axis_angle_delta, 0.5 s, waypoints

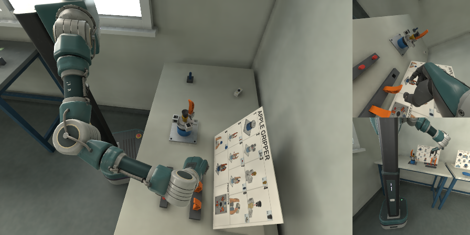R 392 -587 961, 32 -10 -94, 32 95 1, 23, tips 15 21 124, 15 74 126, 7 44 74, -10 41 66, -22 39 59. Base. Camera 269 -827 1653, 12 60 -79, 98 -21 -1

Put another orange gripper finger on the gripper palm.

position: 0.0 -0.6 -0.9; rotation: -0.38 0.10 -0.92 1.3; gripper: 2.3; thumb: 0.0 0.0 0.0; index: 0.1 0.0 -0.1; middle: 0.0 0.0 0.0; ring: 0.0 0.0 -0.1; little: 0.0 0.0 0.0
base: 0.0 0.0 0.0
